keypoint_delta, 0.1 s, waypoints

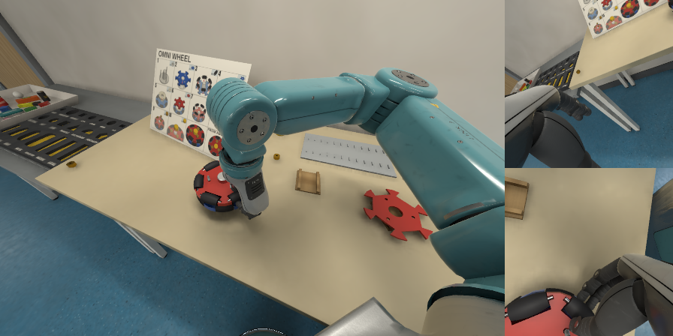R -30 312 230, -40 78 49, 48 63 -61, 20, tips 16 28 125, 24 63 126, 7 63 126. L -478 210 -78, 0 100 0, 22 0 -98, 96, tips 15 13 123, 24 -101 126, 6 -106 125. Base. Head -23 44. Camera 383, 0 70 72, 100 0 0

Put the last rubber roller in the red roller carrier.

R501499500497497502501503496t500499500i500501500m500501500 Lt500500500i500497499m500500500 B500500500 E501500
